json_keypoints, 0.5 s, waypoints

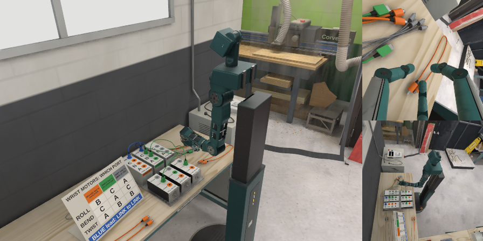R 370 -191 108, -24 -66 -72, -94 -4 35, 39, tips 0 -28 152, 24 14 152, -24 14 153. Base. Camera -621 1185 1252, 56 -68 -48, -78 -63 -2
{"arm": {"points": [399.0, -112.7, 194.2, 397.8, -190.2, 98.0, 342.7, -192.7, 118.8], "thumb": [0.0, -28.1, 152.3], "index": [24.1, 13.9, 152.3], "middle": [-23.8, 13.7, 152.6]}, "base": [0.0, 0.0, 0.000]}

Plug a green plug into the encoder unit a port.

{"arm": {"points": [399.3, -112.7, 194.1, 398.0, -190.3, 97.9, 343.1, -192.7, 118.6], "thumb": [0.0, -27.6, 152.4], "index": [24.5, 14.0, 152.4], "middle": [-23.7, 13.8, 152.5]}, "base": [34.2, 0.0, -0.001]}
